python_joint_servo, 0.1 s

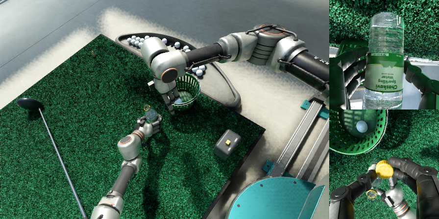R joints 81 29 -75 95 84 -101 -96, 630 -163 326, -1 0 -100, -94 33 1, 25, tips 0 -21 145, 23 16 145, 0 22 147, -23 77 145. L joints 75 13 -121 64 13 12 -21, 700 -80 149, 30 -77 -56, 93 36 0, 53, tips 0 38 144, 23 -32 146, 0 -33 146, -23 -31 146. Torso joints 27. Base. Camera 338 59 873, 42 -26 -87, -75 -64 -17
right.servo_j([1.411, 0.507, -1.308, 1.665, 1.461, -1.771, -1.676])
right.gripper.move(0.025)
right.move_thumb(0.000, -0.021, 0.145)
right.move_index(0.023, 0.016, 0.145)
right.move_middle(0.000, 0.022, 0.147)
right.move_ring(-0.023, 0.077, 0.145)
left.servo_j([1.302, 0.231, -2.117, 1.120, 0.228, 0.207, -0.362])
left.gripper.move(0.053)
left.move_thumb(0.000, 0.038, 0.144)
left.move_index(0.023, -0.032, 0.146)
left.move_middle(0.000, -0.033, 0.146)
left.move_ring(-0.023, -0.031, 0.146)
torso.move(0.027)
base.move(0.000, 0.000, 0.000)

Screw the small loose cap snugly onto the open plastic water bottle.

right.servo_j([1.437, 0.367, -1.325, 1.468, 1.431, -1.752, -1.803])
right.gripper.move(0.009)
right.move_thumb(0.000, -0.012, 0.141)
right.move_index(0.023, 0.013, 0.144)
right.move_middle(0.000, 0.010, 0.143)
left.servo_j([1.299, 0.231, -2.113, 1.118, 0.226, 0.207, -0.367])
left.gripper.move(0.039)
left.move_thumb(0.000, 0.003, 0.133)
left.move_index(0.023, -0.011, 0.141)
left.move_middle(0.000, -0.013, 0.141)
left.move_ring(-0.023, -0.010, 0.141)
